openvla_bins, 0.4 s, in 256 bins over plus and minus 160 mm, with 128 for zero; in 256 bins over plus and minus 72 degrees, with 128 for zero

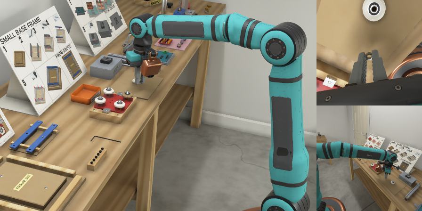R -71 -98 2063, -7 88 47, 88 -16 44, 12. Camera 944, 7 -88 -47

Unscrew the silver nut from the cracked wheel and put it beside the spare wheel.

127 141 135 128 128 128 0
